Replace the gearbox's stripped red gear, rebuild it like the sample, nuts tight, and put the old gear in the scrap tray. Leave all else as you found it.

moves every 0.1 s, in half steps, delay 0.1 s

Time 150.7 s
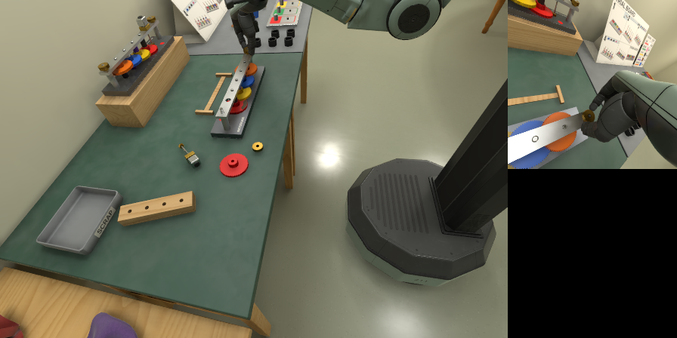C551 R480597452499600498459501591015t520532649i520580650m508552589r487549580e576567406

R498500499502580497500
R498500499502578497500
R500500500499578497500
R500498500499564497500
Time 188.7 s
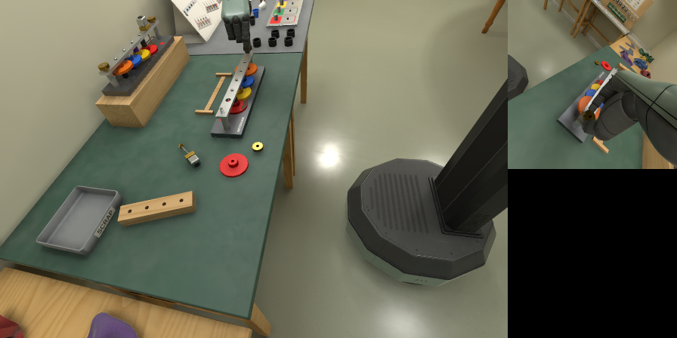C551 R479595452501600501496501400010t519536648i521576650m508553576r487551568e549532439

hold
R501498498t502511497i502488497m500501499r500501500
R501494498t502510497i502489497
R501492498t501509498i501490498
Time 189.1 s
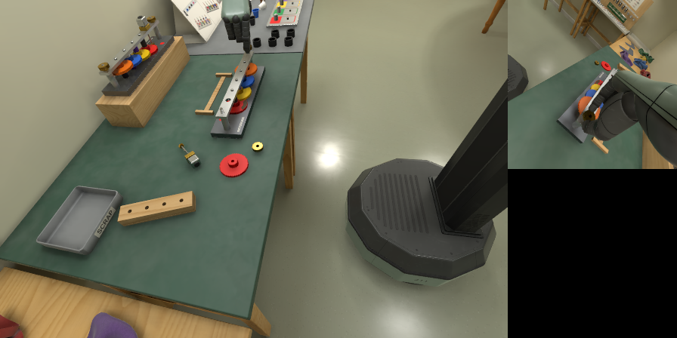C551 R479595451501600501496501400010t519536648i521576650m508554576r487551568e549532439

R500490500t501508498i501491498
R500488500
R500488500
R502490501t501508498i501492498
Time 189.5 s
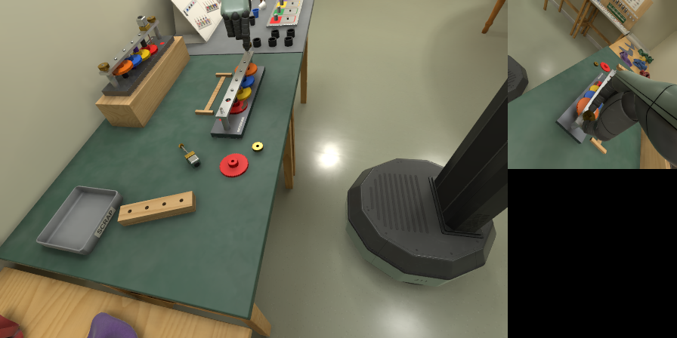C551 R479593451501600501496501400011t519535648i521576650m508554575r487552568e549533438

R502490501
R500492500t501507498
hold
R500500500
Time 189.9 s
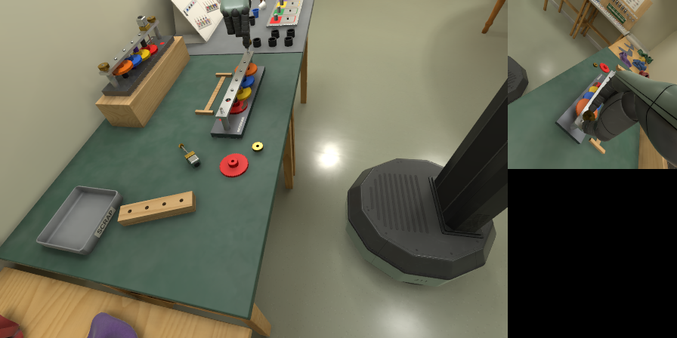C551 R479591451501600501496501400011t519535648i521576650m508554575r487552568e549533438

hold
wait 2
R503498502500504500500
R508498503500508500500
R516500505500514500500
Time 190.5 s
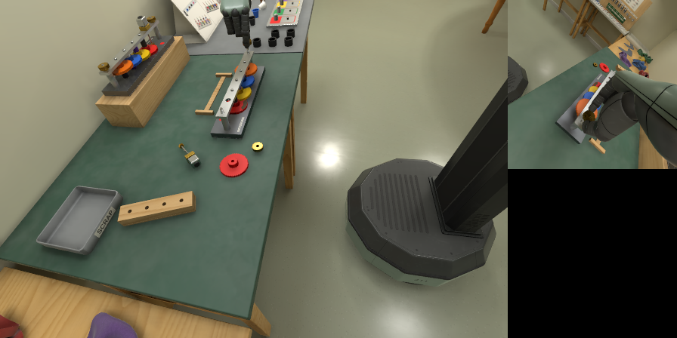C551 R480591452501600501494501400011t519535648i521576650m508554575r487552568e550534438

R522500507500520500500
R523498508500526500500
R525498509500528500500
R527500513500528500500
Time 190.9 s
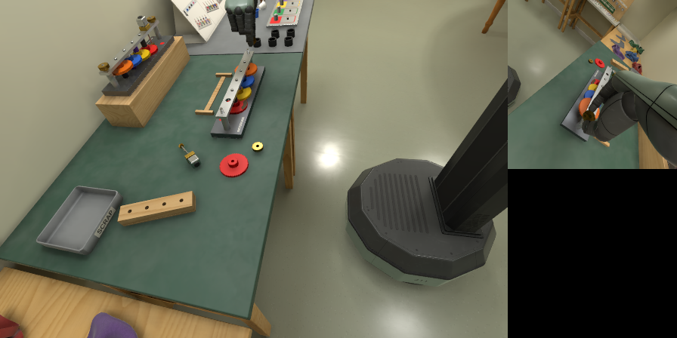C551 R484591453501600501480501402011t519535648i521576650m508554575r487552568e557542438

R527500513498528499500
R525502514498528499500
R523504512500528500500
R524506511500528500500
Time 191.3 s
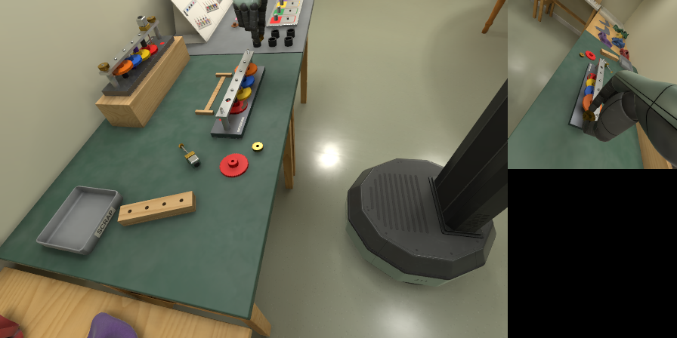C551 R490591456501600500458501409011t519535648i521576650m508554575r487552568e566551437

R523508508500528500500
R520512506500528500500
R518514505500528500500
R517516504500528500500
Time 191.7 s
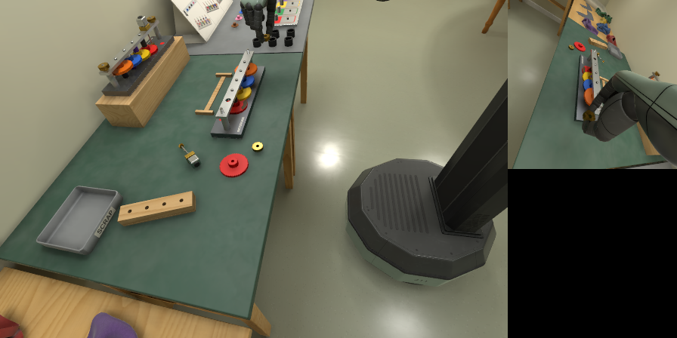C551 R495593458501600500439501420011t519535648i521576650m508554575r487552568e574558434

R517518504500528500500
R516518505500528500500
R514518504500528500500
R517518504500528500500
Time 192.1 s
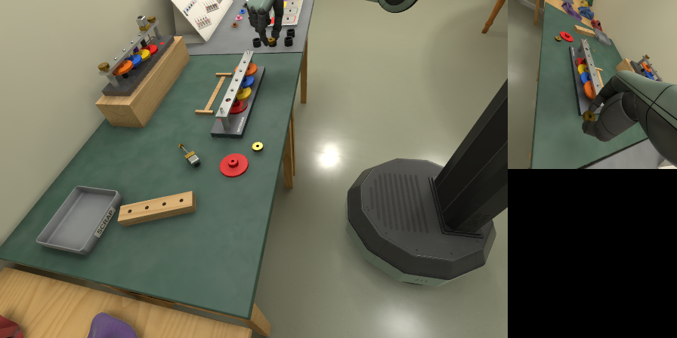C551 R498597459501600499423500436011t519535648i521576650m508554575r487552568e581564430

R517520504501528498500
R517518504503528499500
R515518503502528501500
R515520503500528500500
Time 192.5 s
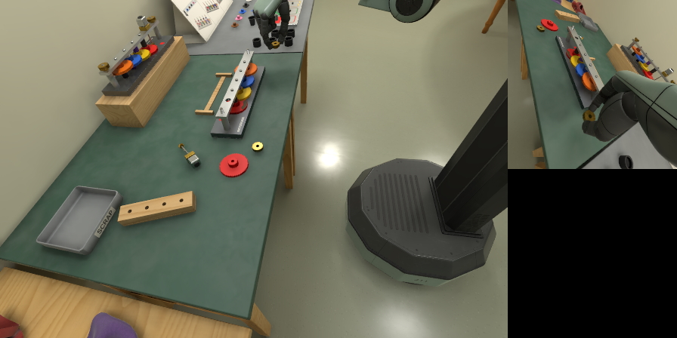C551 R502601460502600500411501454011t519535648i521576650m508554575r487552568e588569425

R514524504500528500500
R511530502500524500500
R509536501502520501500
R504538501502516501500
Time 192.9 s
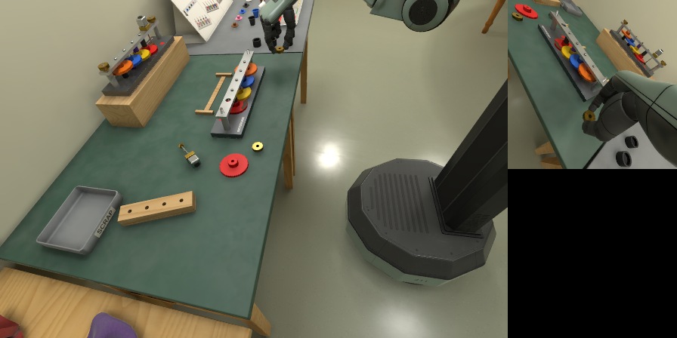C551 R505606461501600499403501474011t519535648i521576650m508554575r487552568e595572420

R503536502500514500500
R503528502500510500500
R502520501500506500500
R500508500502504501500
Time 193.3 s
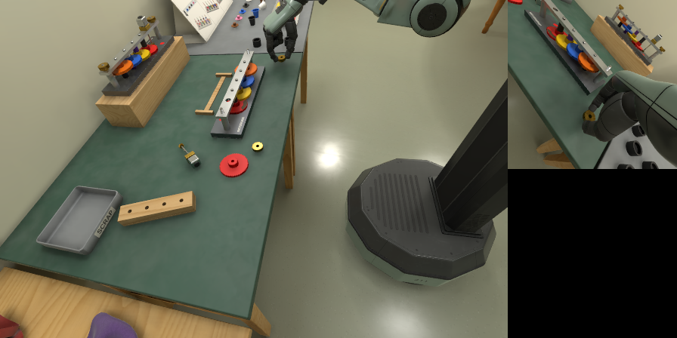C551 R506614462501600499401501484011t519535648i521576650m508554575r487552568e598574416

R500502500
hold
hold
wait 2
R501500498t502507499
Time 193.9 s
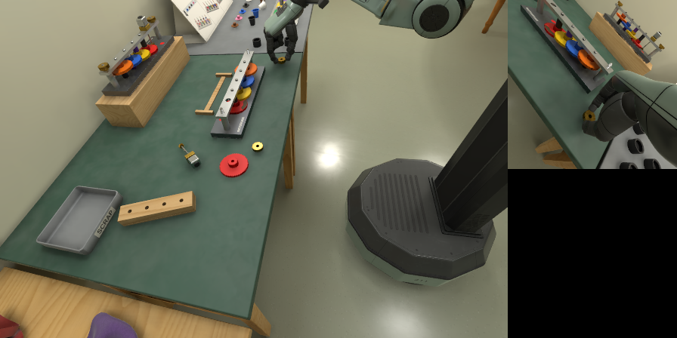C551 R506615462501600500401501486011t519535648i521576650m508554575r487552568e599575415

R501502498
R500504500
R500504500
R500504500
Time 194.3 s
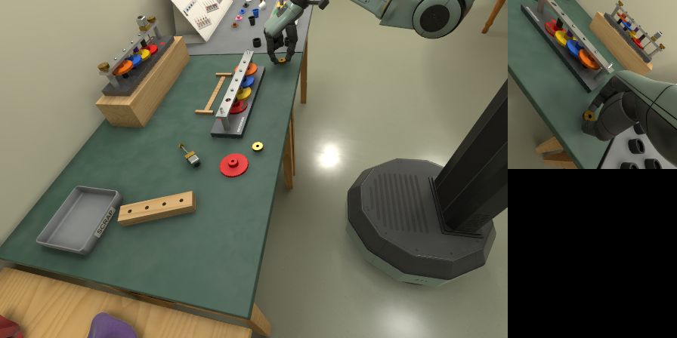C551 R506616462501600500401501486011t520535649i521576650m508554575r487552568e599575415

hold
R500504500
R500504500
R500504500
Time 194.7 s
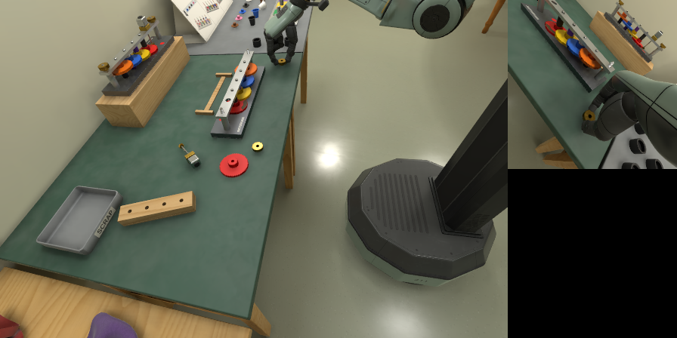C551 R506617462501600500401501486011t520535649i521576650m508554575r487552568e599575415

R500500500
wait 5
Rt500504499i501496499
Rt500501500i500499500
Rt500499500i500501500
hold
Rt500499500i500501500
Rt500499500i500501500
Rt500497500i499503500
